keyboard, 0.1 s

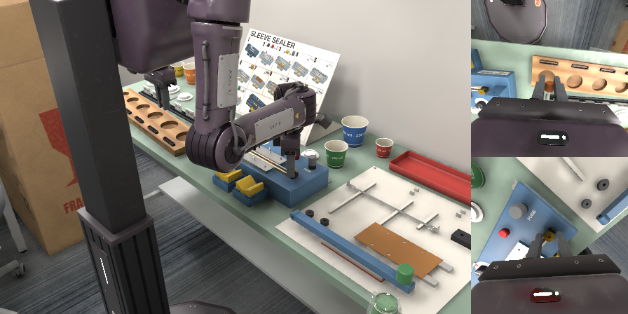R 107 698 1068, 1 100 0, -11 0 -99, 29. L -256 624 1350, 0 100 -1, -64 0 77, 17. Base. Camera 779, -3 52 85, 100 6 0

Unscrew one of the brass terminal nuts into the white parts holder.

R> r2 L> x17
